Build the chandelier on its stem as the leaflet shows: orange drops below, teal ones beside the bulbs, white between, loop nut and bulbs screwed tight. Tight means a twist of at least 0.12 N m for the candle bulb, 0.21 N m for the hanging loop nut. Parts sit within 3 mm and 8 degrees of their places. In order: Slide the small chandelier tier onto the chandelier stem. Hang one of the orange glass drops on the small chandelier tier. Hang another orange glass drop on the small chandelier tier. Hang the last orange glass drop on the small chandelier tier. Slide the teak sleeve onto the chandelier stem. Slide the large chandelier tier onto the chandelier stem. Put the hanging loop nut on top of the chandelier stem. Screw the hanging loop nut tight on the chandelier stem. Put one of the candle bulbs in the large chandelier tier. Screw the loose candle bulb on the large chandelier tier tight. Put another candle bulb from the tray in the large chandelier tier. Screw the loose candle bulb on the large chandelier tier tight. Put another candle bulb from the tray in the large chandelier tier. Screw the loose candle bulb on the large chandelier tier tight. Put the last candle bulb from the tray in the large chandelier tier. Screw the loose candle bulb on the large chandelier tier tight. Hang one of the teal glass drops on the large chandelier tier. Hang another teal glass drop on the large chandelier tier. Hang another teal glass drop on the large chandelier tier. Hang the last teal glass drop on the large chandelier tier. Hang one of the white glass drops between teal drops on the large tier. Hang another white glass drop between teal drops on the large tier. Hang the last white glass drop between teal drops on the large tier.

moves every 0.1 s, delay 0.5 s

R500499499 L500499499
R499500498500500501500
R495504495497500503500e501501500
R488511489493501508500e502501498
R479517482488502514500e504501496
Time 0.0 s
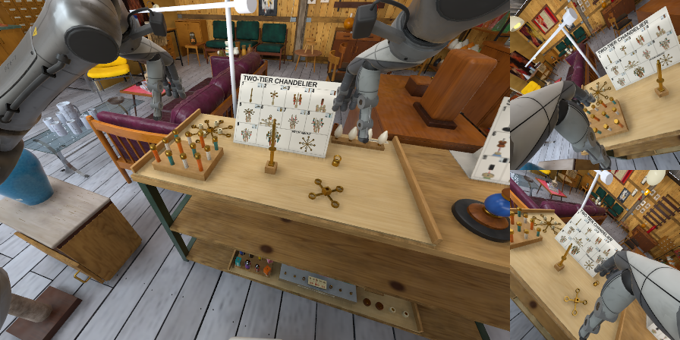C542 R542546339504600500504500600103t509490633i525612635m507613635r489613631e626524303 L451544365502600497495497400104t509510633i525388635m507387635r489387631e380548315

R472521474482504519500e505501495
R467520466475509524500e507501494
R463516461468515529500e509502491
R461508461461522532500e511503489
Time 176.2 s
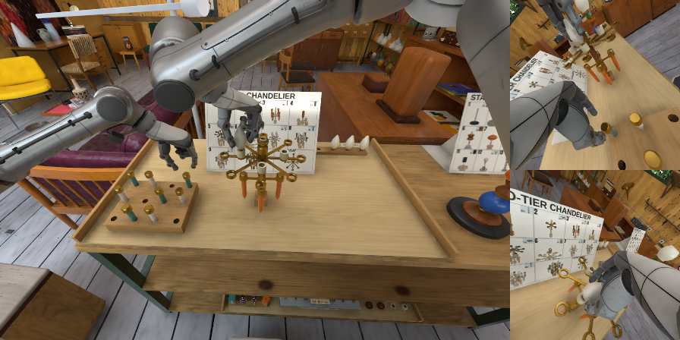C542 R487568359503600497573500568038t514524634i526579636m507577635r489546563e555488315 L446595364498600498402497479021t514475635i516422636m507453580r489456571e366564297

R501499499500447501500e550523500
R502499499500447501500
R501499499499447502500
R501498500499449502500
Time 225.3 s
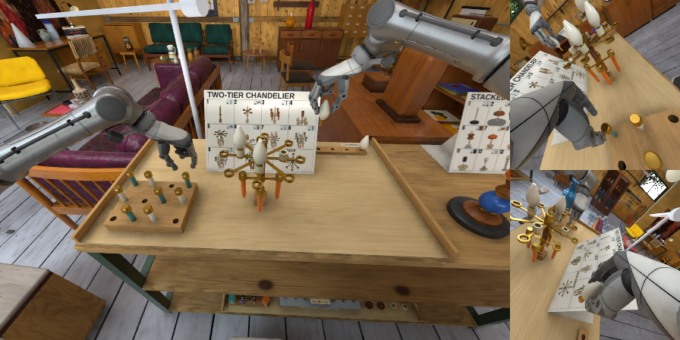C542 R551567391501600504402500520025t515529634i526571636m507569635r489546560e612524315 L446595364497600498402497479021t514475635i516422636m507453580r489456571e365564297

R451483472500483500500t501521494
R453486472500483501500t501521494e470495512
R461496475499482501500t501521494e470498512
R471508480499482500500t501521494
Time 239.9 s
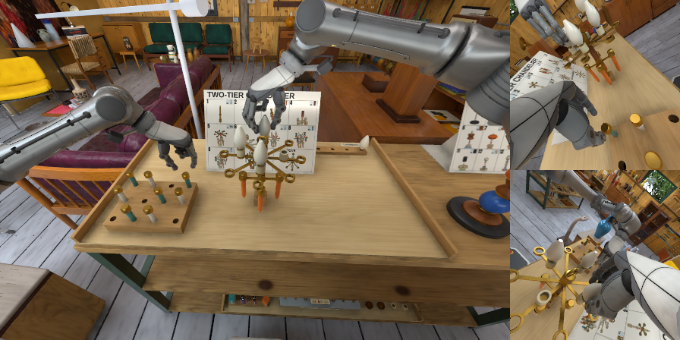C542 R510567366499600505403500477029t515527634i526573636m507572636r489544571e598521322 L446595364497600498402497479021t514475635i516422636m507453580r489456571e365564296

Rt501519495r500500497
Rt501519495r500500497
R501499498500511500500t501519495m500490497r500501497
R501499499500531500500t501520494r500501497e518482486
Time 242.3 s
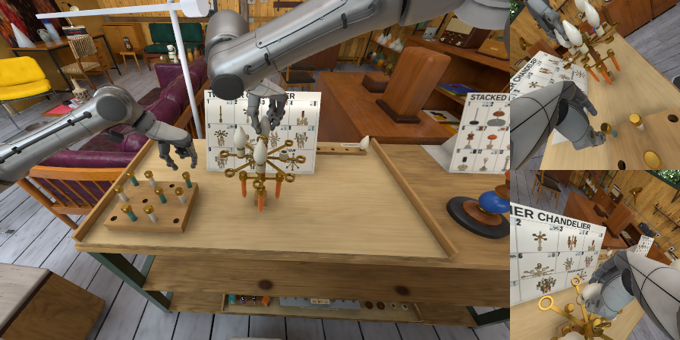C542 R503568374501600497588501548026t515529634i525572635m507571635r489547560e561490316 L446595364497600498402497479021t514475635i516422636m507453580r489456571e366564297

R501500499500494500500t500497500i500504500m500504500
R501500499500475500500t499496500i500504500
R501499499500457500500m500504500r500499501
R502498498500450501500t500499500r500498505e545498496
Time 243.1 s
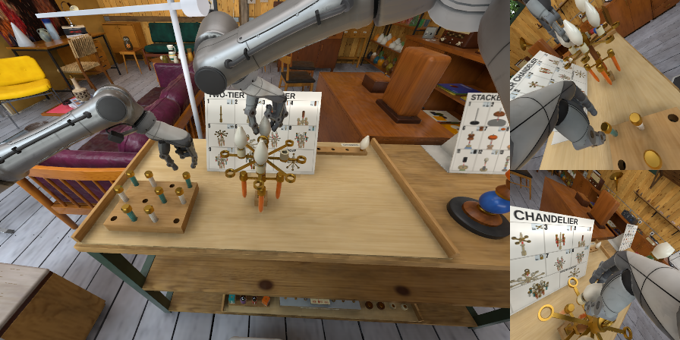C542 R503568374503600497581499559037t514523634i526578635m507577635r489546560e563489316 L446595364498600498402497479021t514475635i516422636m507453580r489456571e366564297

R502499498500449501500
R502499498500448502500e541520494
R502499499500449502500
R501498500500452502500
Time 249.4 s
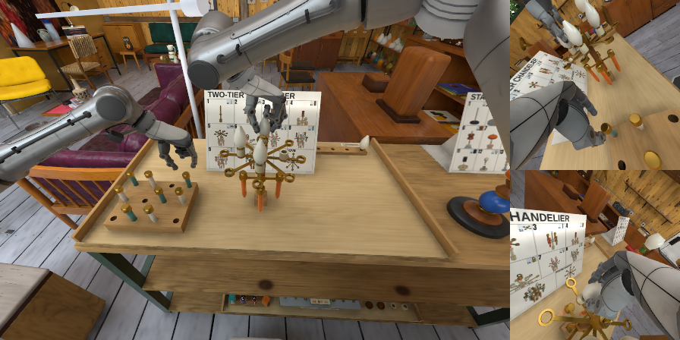C542 R504568375502600497594499534026t515529634i527572635m506571635r489547560e557491317 L446595364497600498402497479021t514475635i516422636m507453580r489456571e366564297

Rt499492501i499509500m501511500r500499506
Rt499494500i499505500m501507500r500499506
Rr500499506
R501497499m500499500r500499505
R502483499r500498504
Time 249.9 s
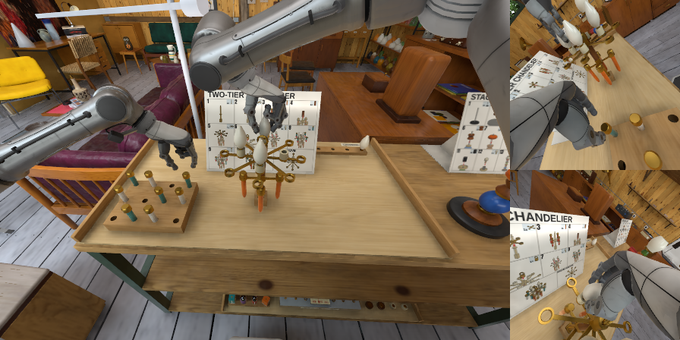C542 R504568375502600497593499535032t515526634i527575636m506574635r489547560e557491317 L446595364498600498402497479021t514475635i516422636m507453580r489456571e366564297

R503466499500499500500r500499502e500486491
R504455499500494500500
R507454501500488500500
R517466506500484500500
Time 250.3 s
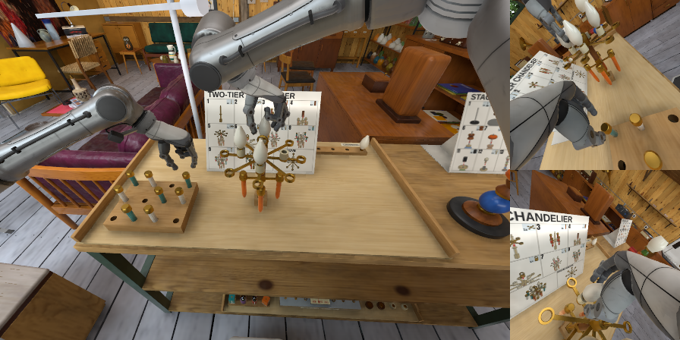C542 R504568375502600496594499535046t514520634i525582636m507583636r489545568e557491317 L446595364497600498402497479021t514475635i516422636m507453580r489456571e366564297

R527483512500482500500
R537502517500481501500
R544515520501481501500
R547522521501481500500e548517500
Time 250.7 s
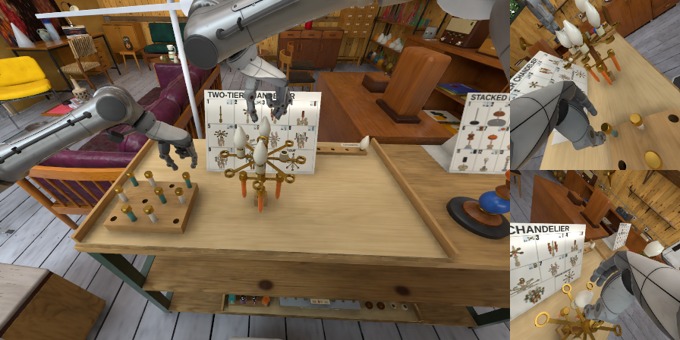C542 R505553375502600497591500541046t513519634i525582636m507582635r489543571e560484312 L446595364498600498402497479021t514475635i516422636m507453580r489456571e366564297

R547524522500482500500e546519498
R546525522500482500500e546523498
R546527521501482501500e545525497
R547526520501482501500e543526494
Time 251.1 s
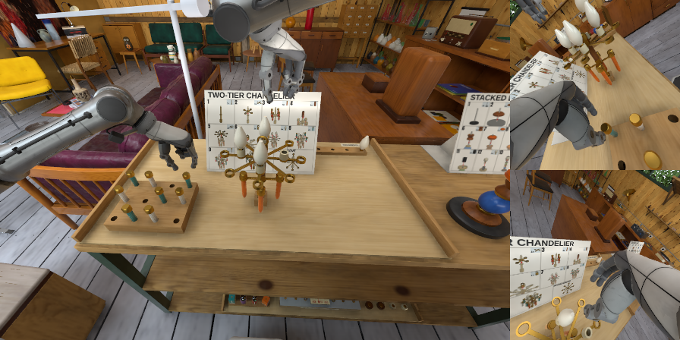C542 R516549380503600497577500564046t513519634i525582636m507582635r489543571e579486311 L446595364498600498402497479021t514475635i516422636m507453580r489456571e366564297

R548524520501482501500e540526492
R548524521501482501500e536526492
R547525521501482501500e532526493
R546526522501481500500e527526494
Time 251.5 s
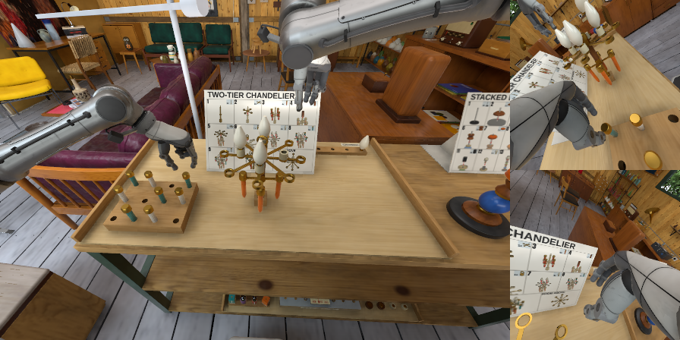C542 R532558388504600497559500581046t513519634i525582636m507582635r489543571e593492310 L446595364498600498402497479021t514475635i516422636m507453580r489456571e365564297

R546526522501481500500e522525496
R547526522501482501500e518524497
R548526522501482501500
R547526522501482501500
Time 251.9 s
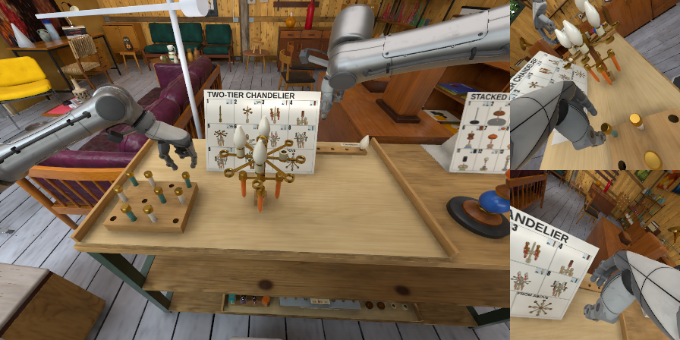C542 R554570397504600499532500595046t513519634i525582636m507582635r489543571e614504306 L446595364497600498402497479021t514475635i516422636m507453580r489456571e365564297

R546525522501482501500
R546525522501482500500
R545524521501482500500
R545523521501483500500
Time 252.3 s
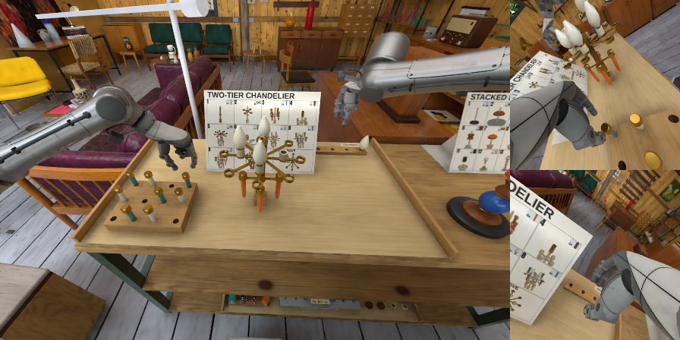C542 R574581405504600500504500600046t513519634i525582636m507582635r489543571e622514304 L446595364497600498402497479021t514475635i516422636m507453580r489456571e365564297

R543522521501484500500
R534518516501487499500
R523513509500490499500
R511506503
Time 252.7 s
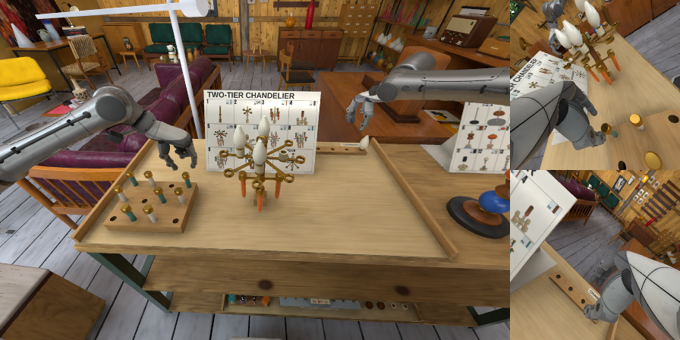C542 R591591413504600500480500598046t513519634i525582636m507582635r489543571e623523306 L446595364497600498402497479021t514475635i516422636m507453580r489456571e365564297

R502502498
R500498497501500499500
hold
hold
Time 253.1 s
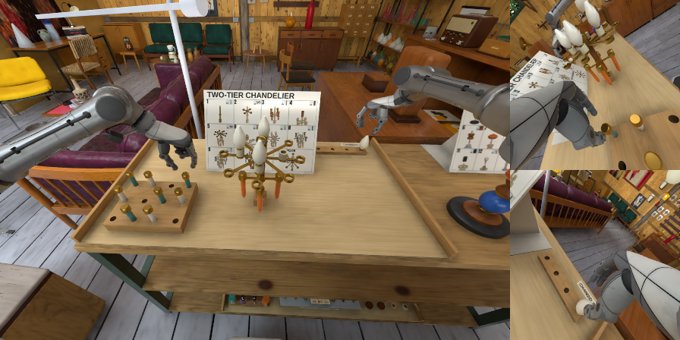C542 R611601421503600502456500590046t513519634i525582636m507582635r489543571e612542318 L446595364497600498402497479021t514475635i516422636m507453580r489456571e365564296

hold
hold
hold
hold
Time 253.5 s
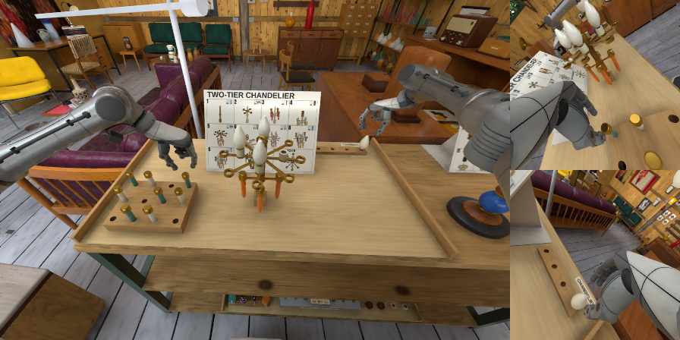C542 R613602422503600502454500589046t513519634i525582636m507582635r489543571e610543320 L446595364497600498402497479021t514475635i516422636m507453580r489456571e365564296

hold
hold
R498499497
R497498496
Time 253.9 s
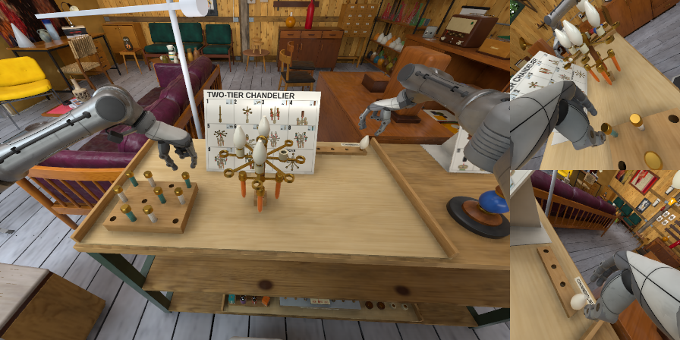C542 R613602422503600502454500589046t513519634i525582636m507582635r489543571e610543320 L446595364497600498402497479021t514475635i516422636m507453580r489456571e365564297

hold
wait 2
R499517496
R500534495t500501501i500498500m500498500
R501536496t501505501i500494500m500494500e492520506
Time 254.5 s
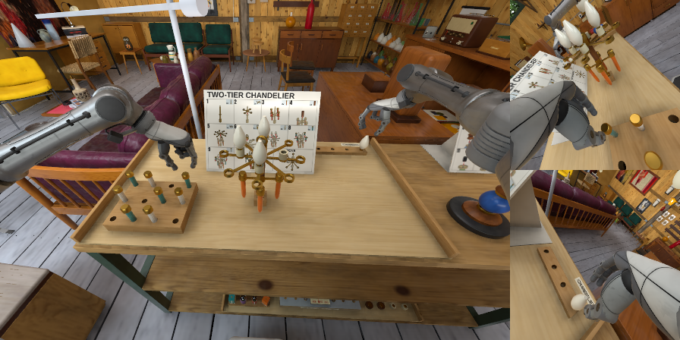C542 R613602422503600502454500589046t513519634i525582636m507582635r489543571e611543319 L446595364497600498402497479021t514475635i516422636m507453580r489456571e365564296

R500528496500500500500t501508500i500491500m500491500
R499514496t502510500i500490500m500490500
Rt502510500i500490500m500490500
R499498498t500502500i500499500m500499500
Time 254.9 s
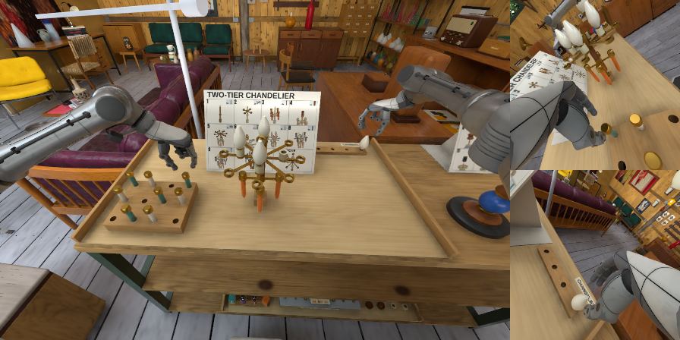C542 R613604421503600502454500589046t513519634i525582636m507582635r489543571e612544319 L446595364497600498402497479021t514475635i516422636m507453580r489456571e365564297

Rt501508498i499497499m500497498r500500499
Rt502517495i499493497m500494496r500500497
Rt502522493i499489496m499490495
Rt502521494m499490496r500500497
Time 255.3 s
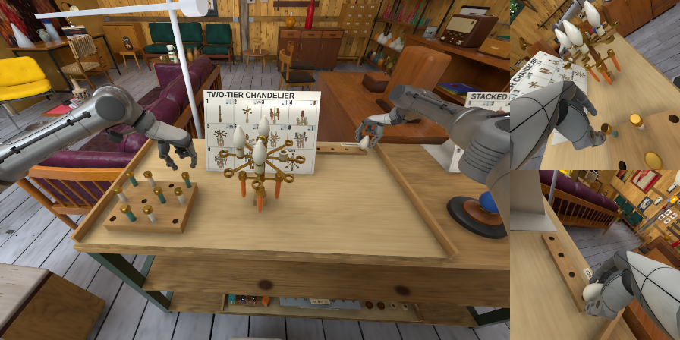C542 R613617420503600502454500589030t515526634i525573636m507573636r489543571e611550319 L446595364497600498402497479021t514475635i516422636m507453580r489456571e365564296

Rt502522494i498488497m499489497r500500497
R499495497t502522494r500500497
R499481497500498500500t502522493r500501497
R497467495500494500500t502522493r500501497
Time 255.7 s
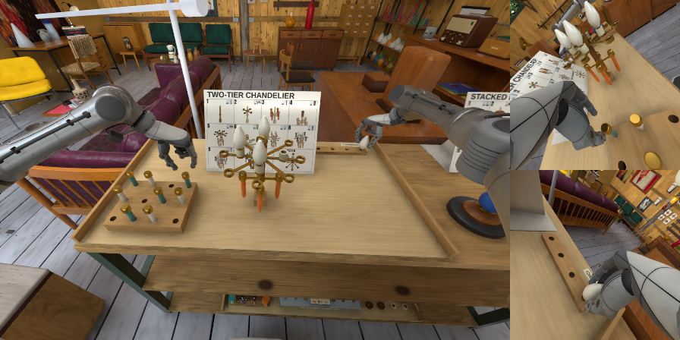C542 R613617421503600502454500589027t515528634i526572635m507571635r489543569e611550320 L446595364497600498402497479021t514475635i516422636m507453580r489456571e365564296

R487463488500489500500t502522493m500490496r500501497
R475466481500484500500t502522494r500501497
R468471475500481500500t502522494e516481487
R463475472500480501500t502522494r500501499e514482487
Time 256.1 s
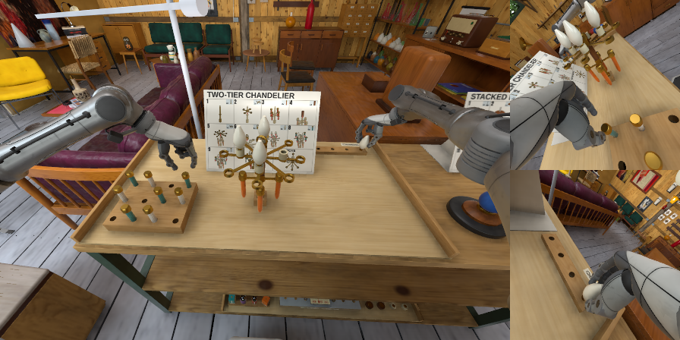C542 R613616421503600502454500589026t515528634i525571635m506570635r489544565e611549319 L446595364497600498402497479021t514475635i516422636m507453580r489456571e365564296

R460475470500480501500t502522494r500501499
R458474469499480501500t501522493
R458474468499481501500t501523493
R458477468499481501500t501523493
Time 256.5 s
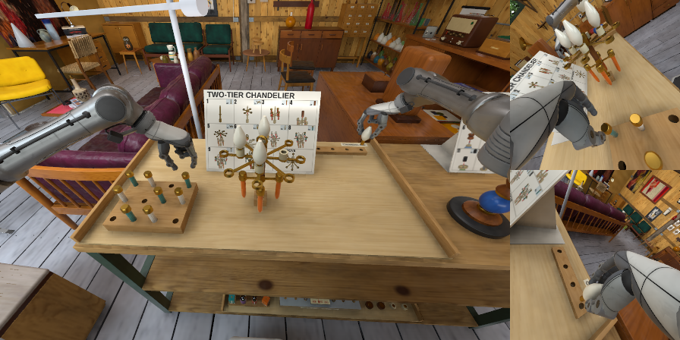C542 R608603416503600503441500581026t515528634i525571635m506570635r489545562e616542316 L446595364497600498402497479021t514475635i516422636m507453580r489456571e365564296

R458477469499480501500t501522494e498489500
R458476470499480500500t501522494
R458476469499480500500t501522493
R459476469499480501500t501522493
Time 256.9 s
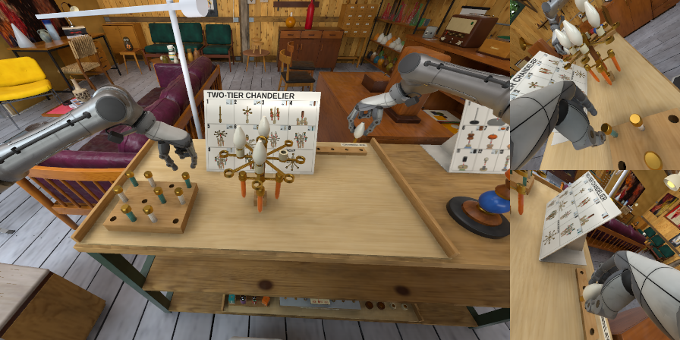C542 R591591402502600504418500557026t515528634i525571635m506570635r489546560e625533308 L446595364497600498402497479021t514475635i516422636m507453580r489456571e365564297

R459476470499481501500t501522493
R459476471499481501500t501522494e488490508
R458476471499480501500t501522494e485489510
R458475471499480500500t501522494e483491512
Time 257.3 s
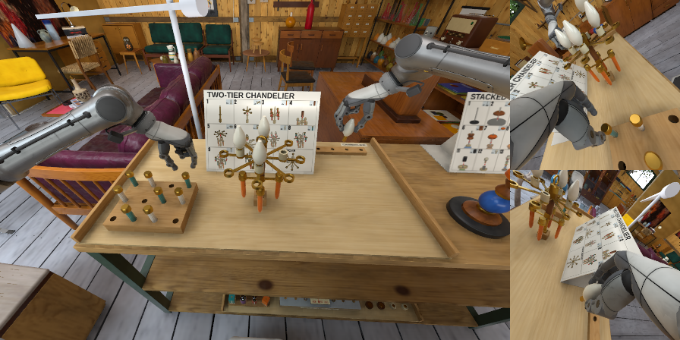C542 R577583391502600504406500535026t515528634i525571635m506570635r489546560e625529306 L446595364497600498402497479021t514475635i516422636m507453580r489456571e365564297

R459476470499481500500t501522494e482492513
R460476469499481501500t501523493e481491513
R460477469499480501500t501523493e480493513
R458477469499480500500t501522493e476492515
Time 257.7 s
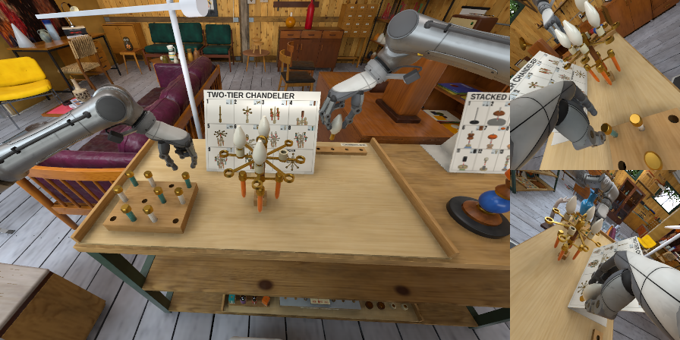C542 R559571377500600505400500503026t515528634i525571635m506570635r489546560e622523307 L446595364497600498402497479021t514475635i516422636m507453580r489456571e365564297

R459478471499481500500t501522494e473491516
R462482473499481500500t501522494e472493516
R470495479499481501500t501522494e474501516
R479509485499482501500t500522494
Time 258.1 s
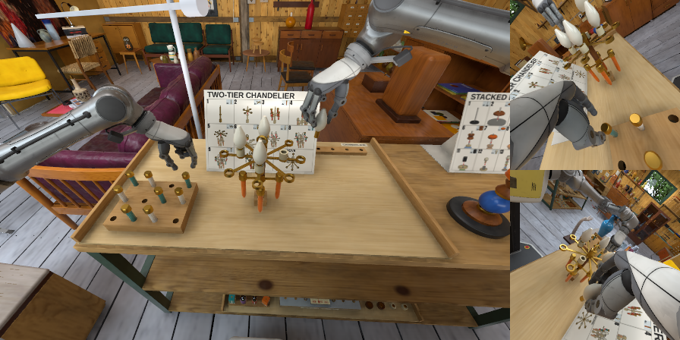C542 R544561365499600504403500475026t515528634i525571635m506570635r489546560e616519311 L446595364497600498402497479021t514475635i516422636m507453580r489456571e365564297

R489518491499486500500t500522493
R496519495500490500500t500523493
R499511497t500522493
Rt500522494
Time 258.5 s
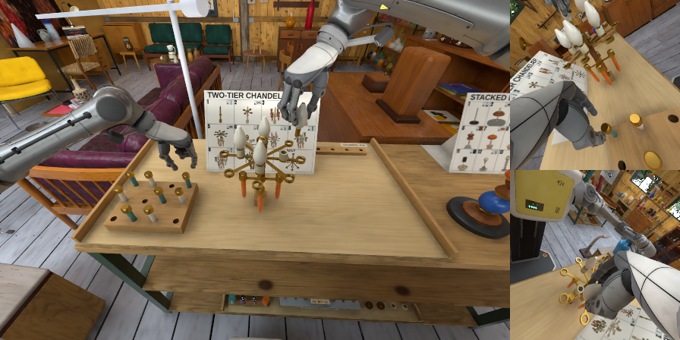C542 R528553354498600504415501448026t515528634i525571635m506570635r489546560e605516317 L446595364497600498402497479021t514475635i516422636m507453580r489456571e365565297

R501499499t500522494
Rt500522494
Rt500522494
Rt500522493
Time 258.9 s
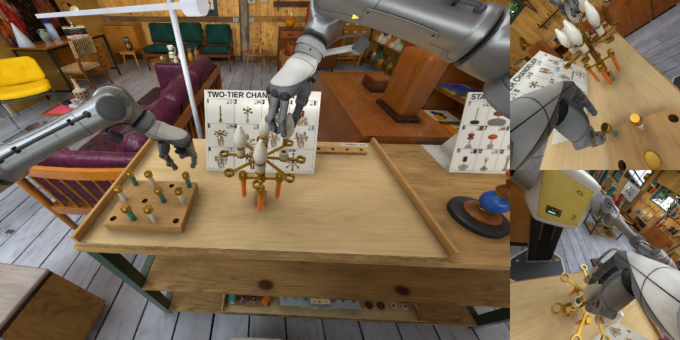C542 R524560352498600503426500433026t515528634i525571635m506570635r489546560e602519320 L446595364497600498402497479021t514475635i516422636m507453580r489456571e365564297

Rt500522493
Rt500522493
Rt500522494
Rt500522494
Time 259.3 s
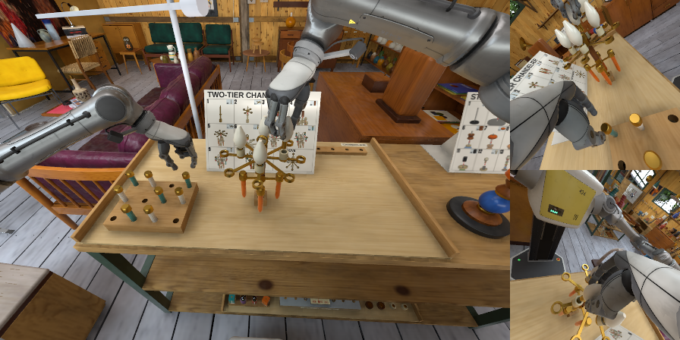C542 R524560352497600503426500433026t515528634i525571635m506570635r489546560e602520320 L446595364497600498402497479021t514475635i516422636m507453580r489456571e365564297

Rt500522494
Rt500522494
Rt500522494
Rt500522494
R502500499t500522494
R503500500t500522494
Rt499522493
Rt499522493
Rt499522494
Rt499522494
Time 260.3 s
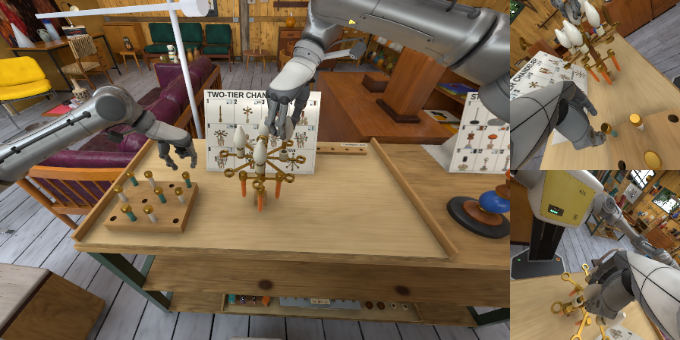C542 R524560352497600503426500433026t515528634i525571635m506570635r489546560e602520320 L446595364497600498402497479021t514475635i516422636m507453580r489456571e365564297

R501500498t499522494
R501501497t499522494
R501503497t499522494
R501504498t499522494
R502505499t499523493
R501505499t499523493
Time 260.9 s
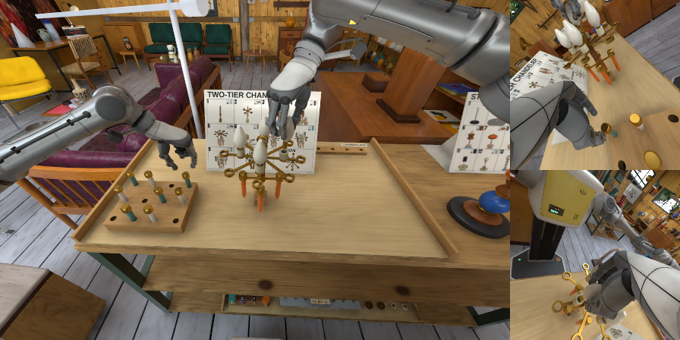C542 R525561352497600503426500433026t515528634i525571635m506570635r489546560e602520320 L446595364497600498402497479021t514475635i516422636m507453580r489456571e365564297

R501505498t499522494
R501504498t499522494
R501504498t499522494
R501505499t499523494
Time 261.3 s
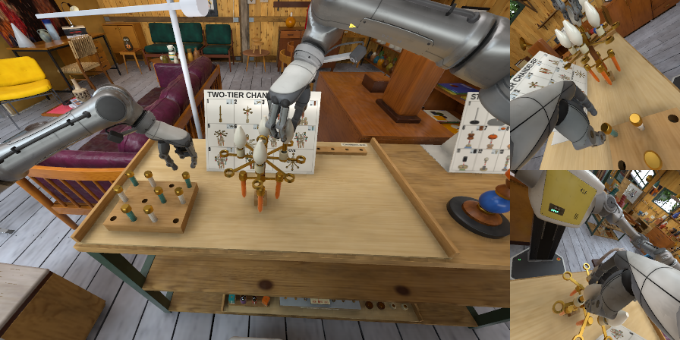C542 R525562352497600503426500433026t515528634i525571635m506570635r489546560e602521320 L446595364497600498402497479021t514475635i516422636m507453580r489456571e365564297

R501505499t499523494
R501505499t499522493
R501503498t499522493
R501499498t498522493m500490496
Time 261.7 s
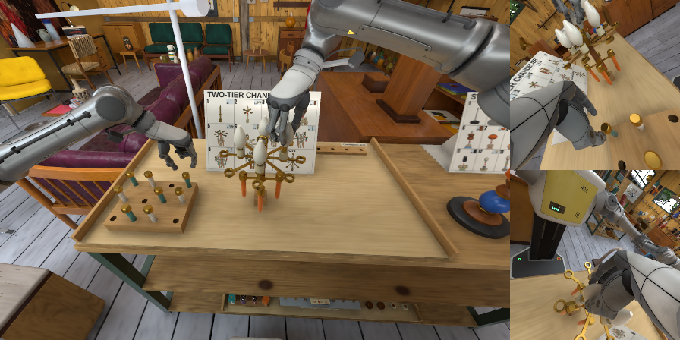C542 R525564352498600503426500433026t515528634i525571635m506570635r489546560e603522320 L446595364497600498402497479021t514475635i516422636m507453580r489456571e365564297

R501499499t498522493
Rt498522493
Rt498522493
Rt498522494
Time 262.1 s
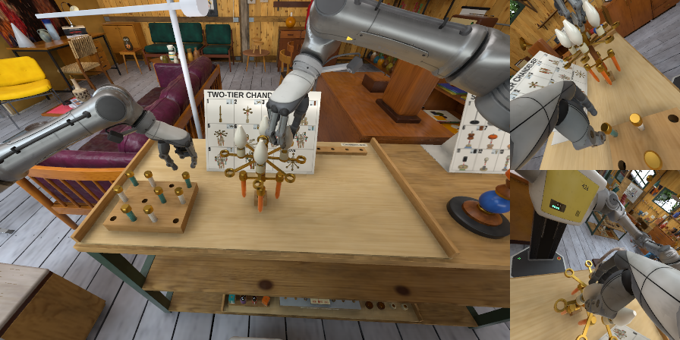C542 R525567352497600503426500433026t515528634i525571636m506570635r489546560e603524321 L446595364497600498402497479021t514475635i516422636m507453580r489456571e365564297

Rt498522494
R501499499500503500500t498522494
R501499499500522500500t498522493
R501499498500542500500t498522493e532488477
R503499497500552501500t498522494
R502499497501554501500t498522494e530474467
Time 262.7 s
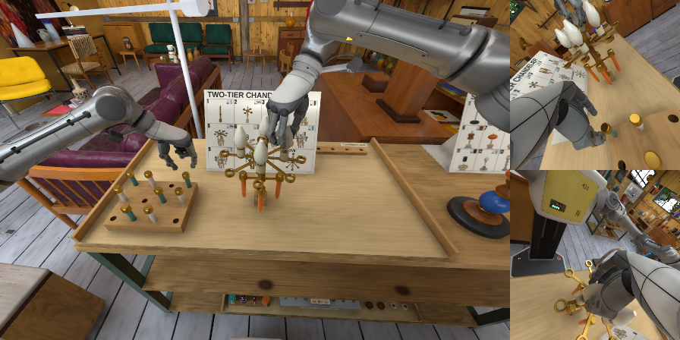C542 R525567352498600503426500433026t515528634i526571636m507570635r489546560e603523321 L446595364497600498402497479021t514475635i516422636m507453580r489456571e365564297

R501499498501551501500t498522494
R500499498501549501500t498522494e510464472
R501499498501547501500t498522493
R501499497501546502500t498522493
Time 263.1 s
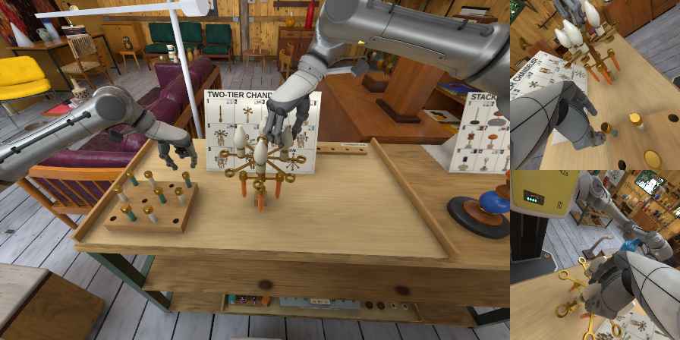C542 R523567350500600503405501468026t515528634i526571636m507570635r489546560e614519312 L446595364498600498402497479021t514475635i516422636m507453580r489456571e365564296

R501499497501548501500t498522493
R500500497501551500500t498522494e482485506
R499500498501553500500t498521493
R499500498501554500500t498521493
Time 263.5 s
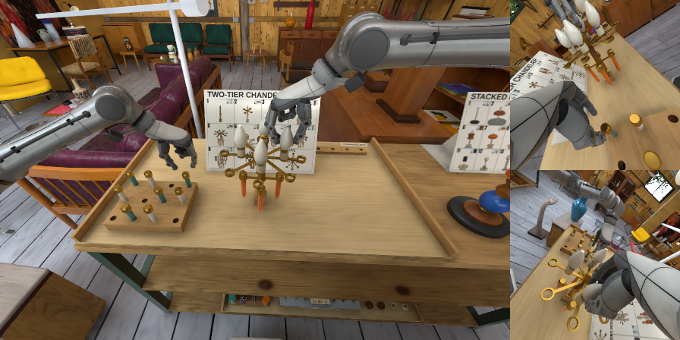C542 R519567349503600503409502542026t515528634i526571636m507570635r489546560e619504301 L446594364497600498402497479021t514475635i516422636m507453580r489456571e365564297

R500500498501554499500t498522493e452478518
R500500499501554499500t498522494
R499500499500554499500t498522494e441478515
R500500498500554498500t498522494e438479511
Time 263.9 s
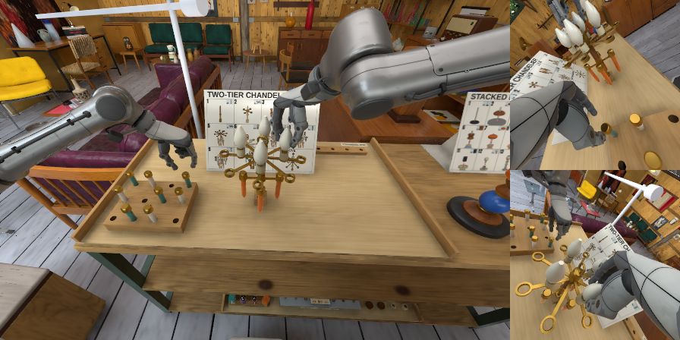C542 R516567350503600501451501587026t515528634i526571636m507571635r489546560e615499300 L446595364497600498402497479021t514475635i516422636m507453580r489456571e365564297

R500500498500555498500t498522494e438482507
R500500499500555499500t497522494
R500500498500548499500t498512497i499493498m500495498e452495505
R500500498500535498500t500501500i500499500m500499500
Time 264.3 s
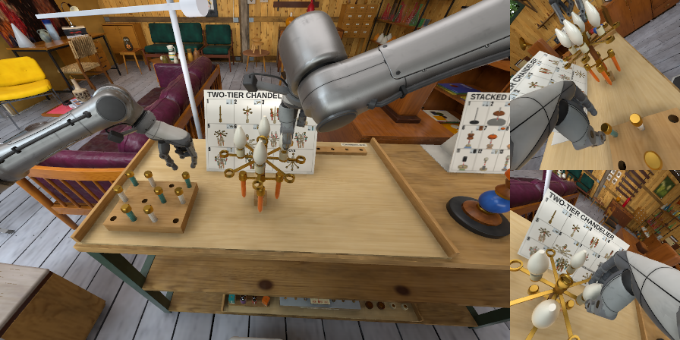C542 R515567354502600499528501596026t515528634i526571636m507570635r489546560e598491307 L446595364497600498402497479021t514475635i516422636m507453580r489456571e365564297

R500500498500522499500t500499500i500501500m500501500
Re488501502
Rt500499500i500501500m500500499
R501500499m500501500
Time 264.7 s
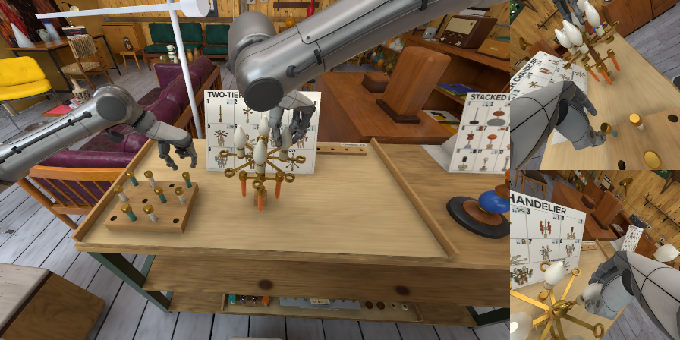C542 R516567359500600497589501546026t515528634i526571636m507570635r489546560e575483310 L446595364497600498402497479021t514475635i516422636m507453580r489456571e366564297

R501500499500491499500t499496500i500504500m500504500
R501500500500470500500t499495500i499506500m500507500r500498505
R502499499500453500500t500497500i500504500m500505500r500497507
R503499498500447500500t500500499m500502500r500498508
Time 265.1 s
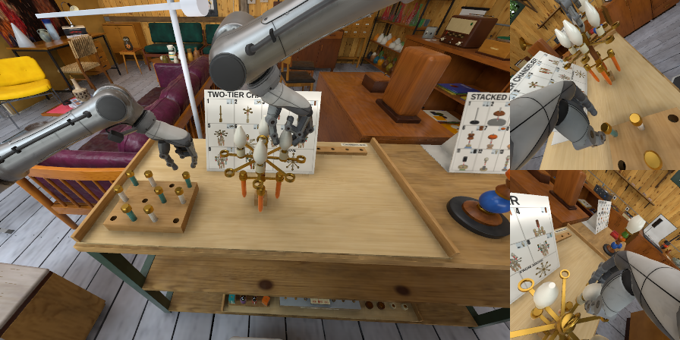C542 R518567359500600497599500512030t515526634i526573636m507572636r489546560e565482310 L446595364497600498402497479021t514475635i516422636m507453580r489456571e366564297

R502499498500447501500t500501500r500499506e550508493
R501499498500447501500r500500504
R500499499500446501500
R500499499500446501500e556524489
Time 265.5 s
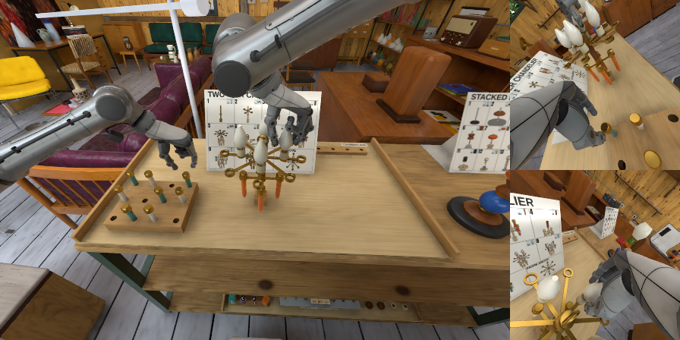C542 R517567359502600497595500531037t514523634i526577636m507576635r489546561e569482309 L446595364498600498402497479021t514475635i516422636m507453580r489456571e366564297

R501500499500447502500
R502500498500447502500e546524486
R502499499500448502500
R501498499500452502500
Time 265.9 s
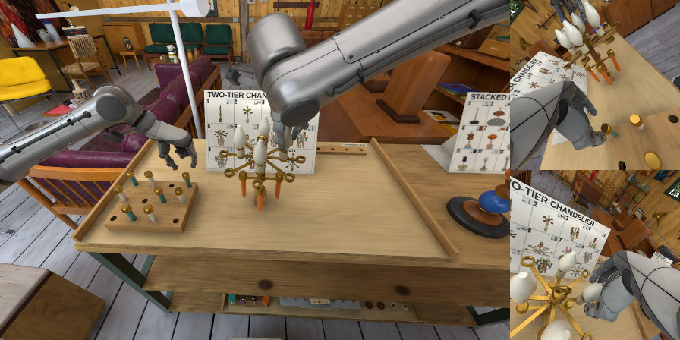C542 R514567355505600498536500593039t514523634i526579636m507579635r489543570e595487306 L446595364498600498402497479021t514475635i516422636m507453580r489456571e365564297

R501498500500455502500
R501499500500456501500e509520506
R501499500500457501500e509539518
R501499500500455501500e504550527
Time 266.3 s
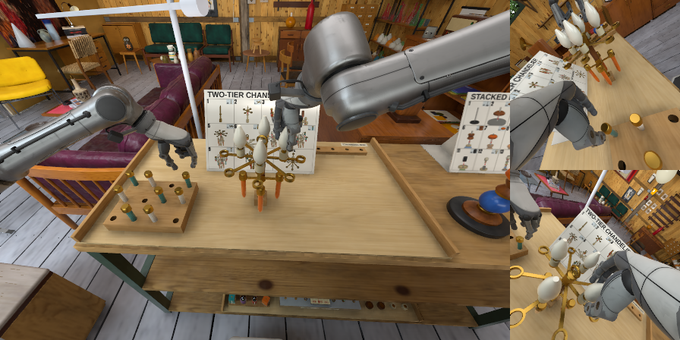C542 R515568351505600501468501595039t514523634i526579636m507579635r489543571e610494301 L446595364498600498402497479021t514475635i516422636m507453580r489456571e365564297

R501499500499451501500
R500499499498448501500t501503500i500494500m500496500
R499498498498446500500t501507500i500491499m500493500e467528535
R499498497499458500500t502510500i500495499m500492500
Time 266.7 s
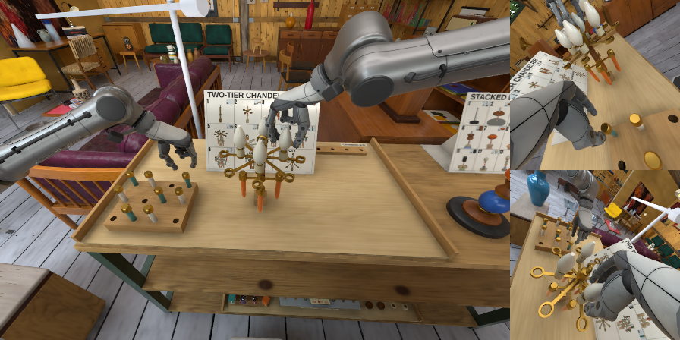C542 R518567349503600503415501553039t514523634i526579636m507578635r489543571e618500300 L446595364497600498402497479021t514475635i516422636m507453580r489456571e365564297

R499499497499479500500t502511500i499499499m500502500
R501499498499494500500t500505498i499496499m500499499
Rt501511496i499490498m500494497r500501497
Rt501517494i498485497m500488496r500500497
